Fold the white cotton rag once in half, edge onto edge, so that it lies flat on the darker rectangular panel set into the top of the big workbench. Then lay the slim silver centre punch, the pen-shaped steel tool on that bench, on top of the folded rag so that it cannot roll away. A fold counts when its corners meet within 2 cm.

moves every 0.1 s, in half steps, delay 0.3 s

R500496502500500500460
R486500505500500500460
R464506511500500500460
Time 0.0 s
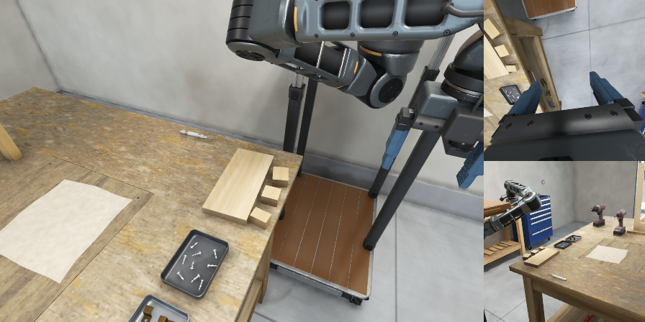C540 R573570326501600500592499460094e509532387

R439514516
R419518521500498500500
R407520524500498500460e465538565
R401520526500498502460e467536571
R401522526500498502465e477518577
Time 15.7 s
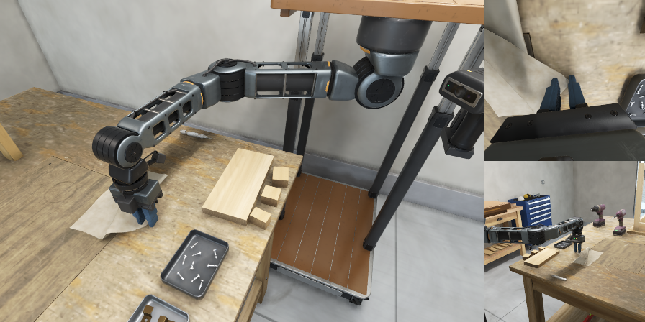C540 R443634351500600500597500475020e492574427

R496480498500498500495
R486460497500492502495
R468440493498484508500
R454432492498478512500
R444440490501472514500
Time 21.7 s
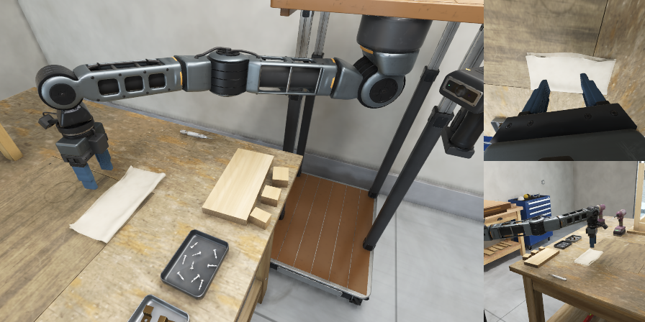C540 R414612369498600497511503599060e493564414

hold
hold
hold
hold
R504512498500500500525
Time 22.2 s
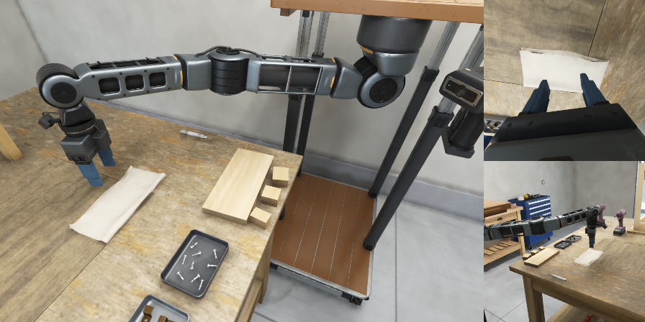C540 R415612371500600500505500600060e493564415

R506530496e498512504
R508540496
R508538496
R508540494
R508540496
R506540498
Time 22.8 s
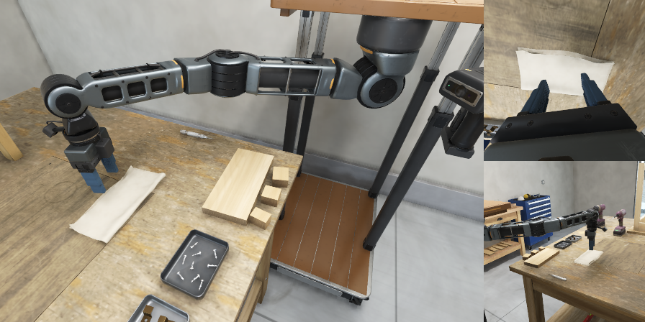C540 R416618370500600500505500600067e493566416

R504538498
R504536498
R502528498
R494514490500500504500
R485500477500500508500
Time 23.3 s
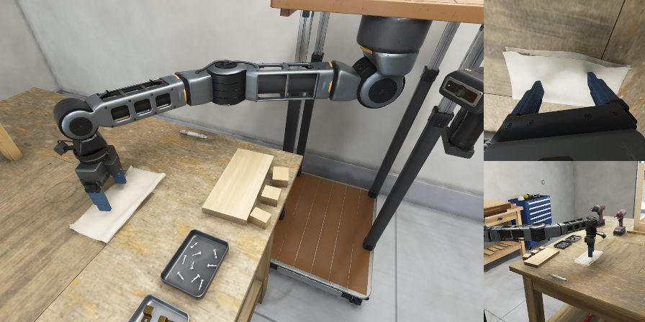C540 R417630368500600500505500600085e492573417

R475498463501500516500
R468498451501500522500
R466498447501500526500
R466498449501500528500e505496464
R470498459501500526500e503494478
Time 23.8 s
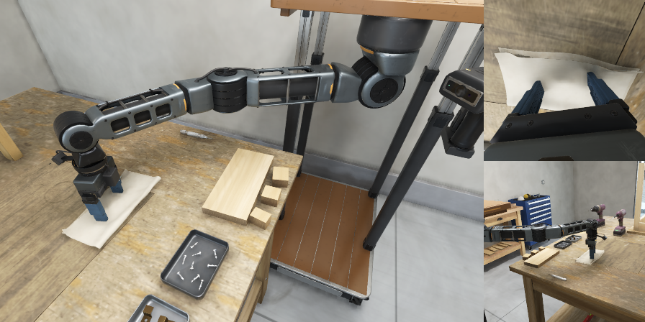C540 R413634363494600500505500600085e493575412

R479500469501500520500
R487500484500500512500
R496502492
hold
R502502500
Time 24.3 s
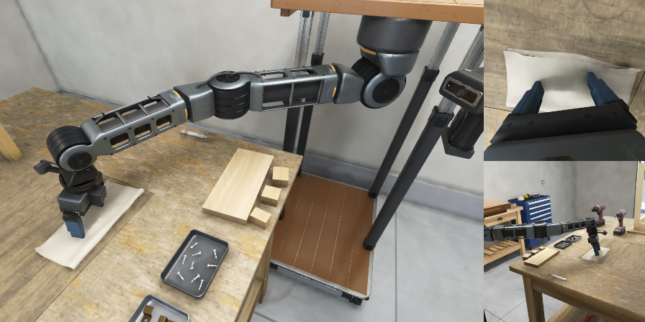C540 R405633352474597501505500600085e494574403

hold
hold
R504480500
R506456504
R513432520
R521426533
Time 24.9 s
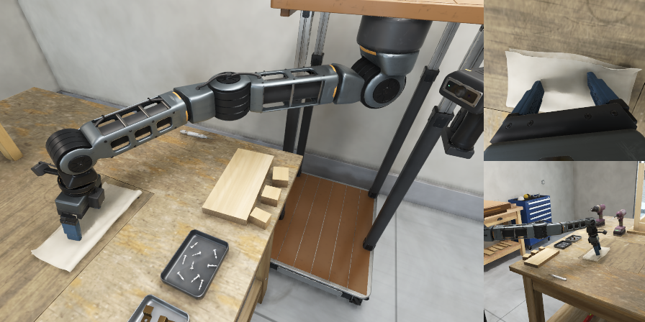C540 R404633351471596502505500600085e494574402

R515450525
R508480510e496508510
R504494500e500526498
Re500528496
R506494508500502500460e498526504
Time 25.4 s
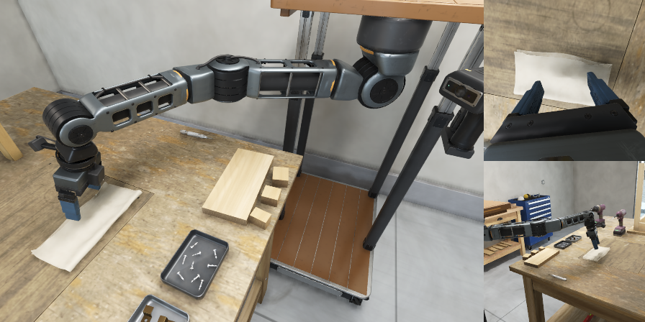C540 R407620355471596502505500600085e493567412

R522490539500506500460
R539482573500510500460
R546482592500510500460e499502622
R550490592500510498464e507500616
R550494592500510498500e514502610
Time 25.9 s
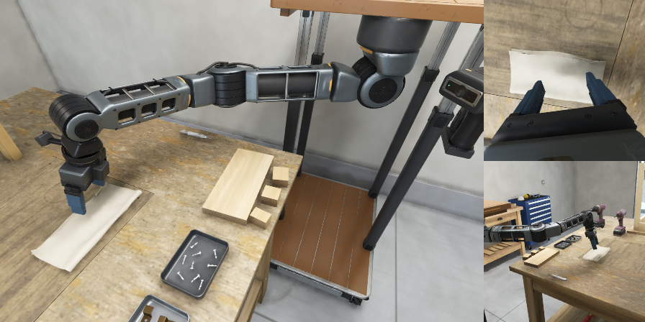C540 R409619358471596502507500600081e492574417

R552494592500508498500e520504605
R552494594500508498500
R550494594500510498500
R550494592500510496500
R552494592500508496500
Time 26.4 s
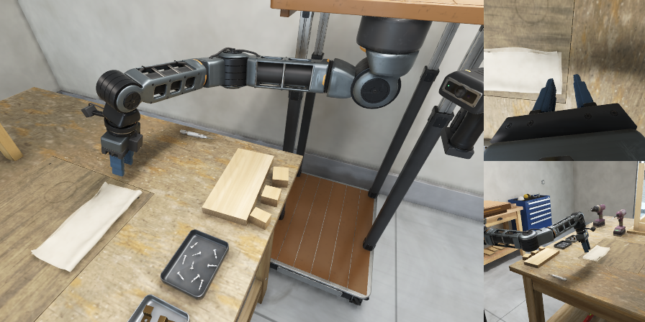C540 R421617382471596504516500599036e495575448

R552494594500508498500e539502582
R552494594502510498500e545498582
R552494594500510498500e547502576
R550496592500508498500e553506576
R550496594500508498500
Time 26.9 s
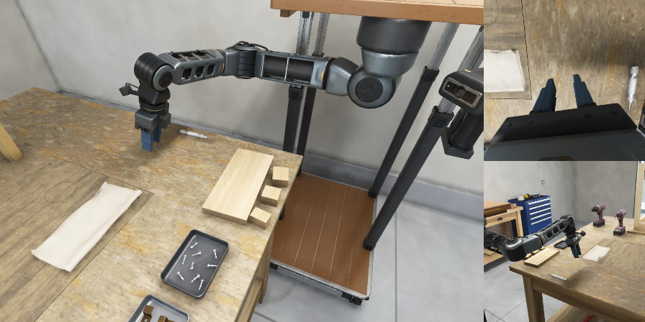C540 R436616409473596506525501597036e505577472

R550494590500510496500
R547494586500510496500
R543494576500508498500e554486554
R534494561e544480546
R524494541500504500500
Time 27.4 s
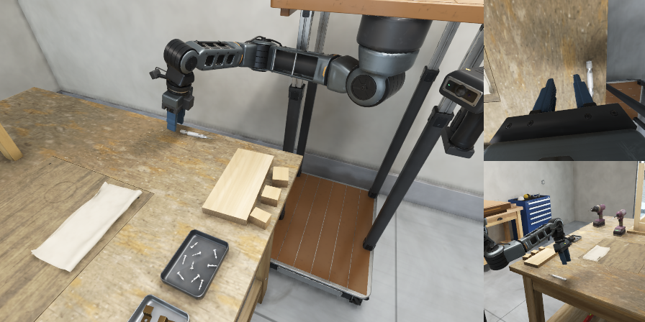C540 R448615433475596508533500594036e519579493

R513496522
R506496510e500514498
hold
hold
hold
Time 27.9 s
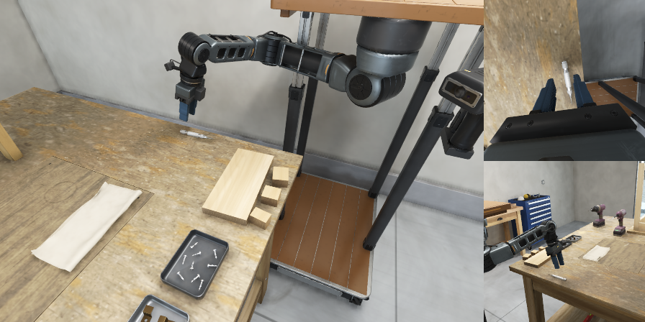C540 R455614445476596509537500593036e530578503

R502496502
R502500502
R506520500e500524498
R510546498e504550498
R510566498e506580492
R510570498e510584490
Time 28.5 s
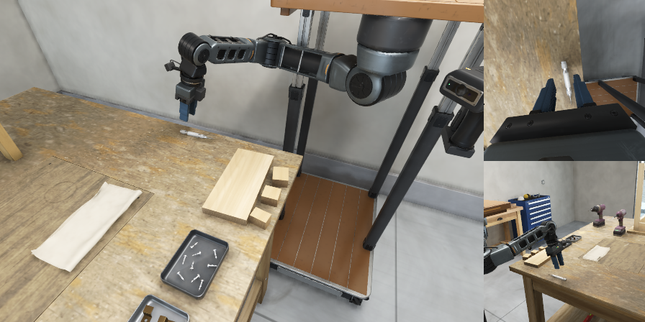C540 R455615445476597510537500593036e530580502

R506562498e510574488
R504542500500500500474e508548492
R502522502e504522496
R500504502500500500464
R502502502
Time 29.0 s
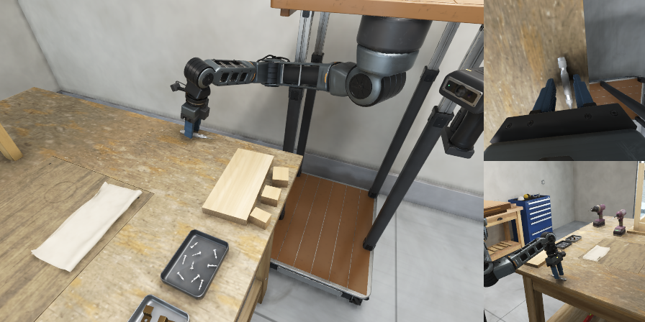C540 R456633444476597509537500593036e532598500

hold
hold
R500502502
hold
R502500500
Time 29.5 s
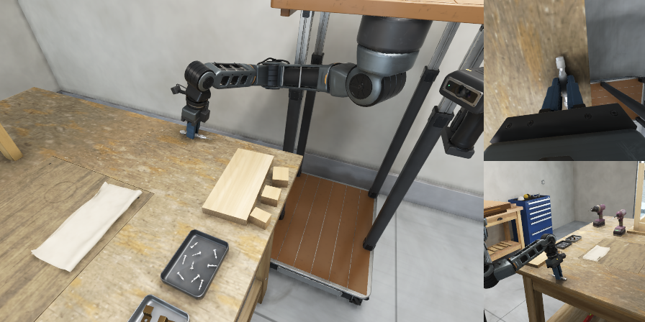C540 R457634444476597509537500593015e532601500

R502490498e496484502
R500478496e492466504
R498460494e488448504
R498450490e486436505
R498450490e488434504
R498458494e492452502
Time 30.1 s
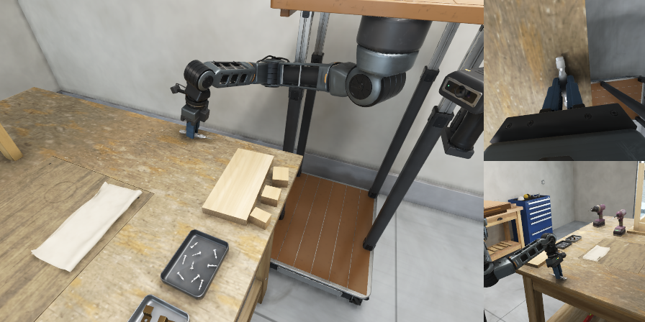C540 R456632444476597510537500593014e531597500

R500474498
hold
hold
R489496478500494500500
R476494453500486500500
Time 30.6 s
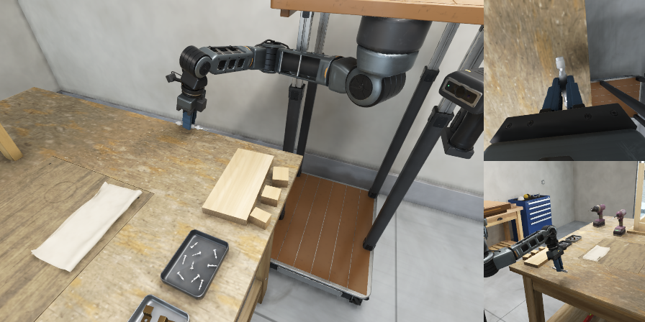C540 R455622442476597509537500593014e529584501

R463492429502480500500
R457492418500476502500
R452492410500474502500e443486438
R452492408500474502500e445484434
R452492406500474500500e447488428
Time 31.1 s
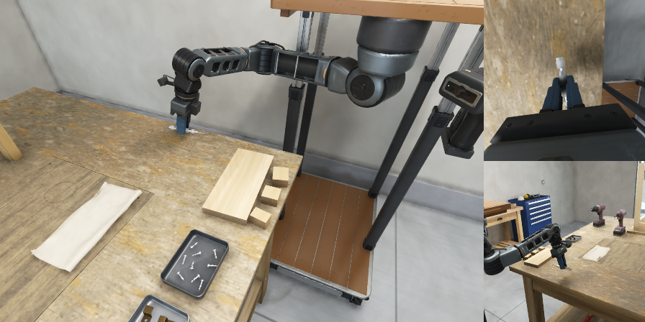C540 R450622433476597508528500596014e522584495

R452492406498474500500e451490426
R450490406498474502500e453492420
R452492406500474502500e457488418
R452492406500474502500
R452490408498474502500
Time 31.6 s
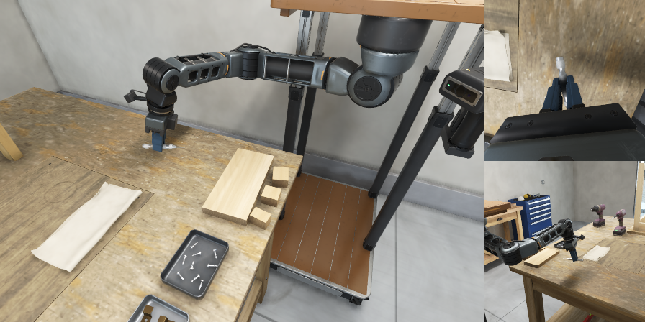C540 R438621410475597502507499600014e507580475

R452490408498474502500
R452492408500474500500
R452490406500474502500e476482391
R452490406500474502500e483478387
R452492410498474502500e489484380
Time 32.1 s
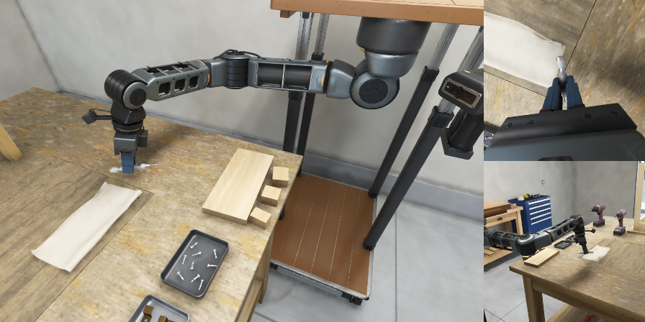C540 R422620382475597495480500598014e496578451

R455496414498474502500
R465506435500480502500
R478522457500488502500
R489538480
R498546494
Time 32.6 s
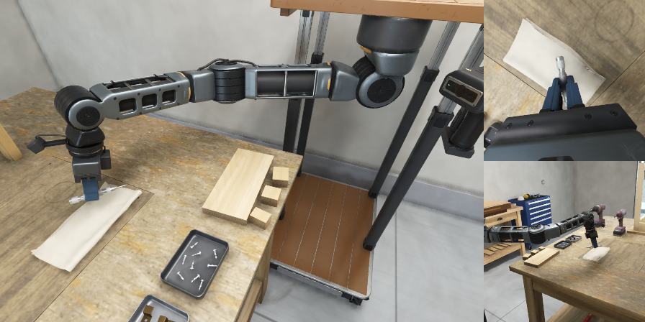C540 R409619357478597489457500590014e492573419

R502540500
R502526500
R502518502
R502516502
R502508502
